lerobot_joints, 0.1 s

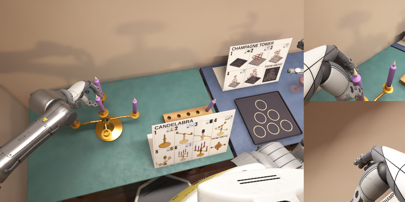R joints -17 37 80 116 -84 62 -138, 316 -593 558, 86 51 -11, 51 -80 30, 104, tips 9 -10 133, 25 112 135, 7 113 135, -11 113 131. L joints 87 73 -87 119 101 -29 33, 601 132 369, -23 -39 -89, -82 58 -4, 17, tips 15 -31 135, 25 -65 136, 7 -64 135, -11 -47 60. Torso joints 857. Base. Camera 185 171 1123, 36 -28 -89, -50 -86 7
{"right_j1.pos": -17.1, "right_j2.pos": 36.7, "right_j3.pos": 79.5, "right_j4.pos": 116.3, "right_j5.pos": -83.5, "right_j6.pos": 61.7, "right_j7.pos": -137.8, "right_grip.pos": 100, "right_thumb_x.pos": 8.8, "right_thumb_y.pos": -9.9, "right_thumb_z.pos": 133.1, "right_index_x.pos": 24.9, "right_index_y.pos": 112.2, "right_index_z.pos": 134.9, "right_middle_x.pos": 6.5, "right_middle_y.pos": 112.7, "right_middle_z.pos": 135.3, "right_ring_x.pos": -11.4, "right_ring_y.pos": 113.1, "right_ring_z.pos": 131.3, "left_j1.pos": 87.1, "left_j2.pos": 73.5, "left_j3.pos": -87.4, "left_j4.pos": 119.4, "left_j5.pos": 100.5, "left_j6.pos": -29.4, "left_j7.pos": 32.9, "left_grip.pos": 17, "left_thumb_x.pos": 15.3, "left_thumb_y.pos": -31.1, "left_thumb_z.pos": 134.6, "left_index_x.pos": 25.5, "left_index_y.pos": -65.0, "left_index_z.pos": 135.6, "left_middle_x.pos": 7.1, "left_middle_y.pos": -64.1, "left_middle_z.pos": 135.3, "left_ring_x.pos": -11.2, "left_ring_y.pos": -46.5, "left_ring_z.pos": 60.1, "t1.pos": 856.9, "forward.pos": 0.0, "left.pos": 0.0, "turn_left.pos": 0.0}

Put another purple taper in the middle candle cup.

{"right_j1.pos": -17.1, "right_j2.pos": 36.7, "right_j3.pos": 79.5, "right_j4.pos": 116.3, "right_j5.pos": -83.5, "right_j6.pos": 61.7, "right_j7.pos": -137.8, "right_grip.pos": 100, "right_thumb_x.pos": 8.8, "right_thumb_y.pos": -9.9, "right_thumb_z.pos": 133.1, "right_index_x.pos": 24.9, "right_index_y.pos": 112.2, "right_index_z.pos": 134.9, "right_middle_x.pos": 6.5, "right_middle_y.pos": 112.7, "right_middle_z.pos": 135.4, "right_ring_x.pos": -11.4, "right_ring_y.pos": 113.0, "right_ring_z.pos": 131.4, "left_j1.pos": 87.1, "left_j2.pos": 73.5, "left_j3.pos": -87.4, "left_j4.pos": 119.4, "left_j5.pos": 100.6, "left_j6.pos": -29.4, "left_j7.pos": 32.9, "left_grip.pos": 21, "left_thumb_x.pos": 14.3, "left_thumb_y.pos": -28.1, "left_thumb_z.pos": 134.6, "left_index_x.pos": 25.5, "left_index_y.pos": -69.0, "left_index_z.pos": 135.6, "left_middle_x.pos": 7.1, "left_middle_y.pos": -68.1, "left_middle_z.pos": 135.3, "left_ring_x.pos": -11.2, "left_ring_y.pos": -45.9, "left_ring_z.pos": 60.3, "t1.pos": 856.9, "forward.pos": 0.2, "left.pos": 0.1, "turn_left.pos": 0.0}
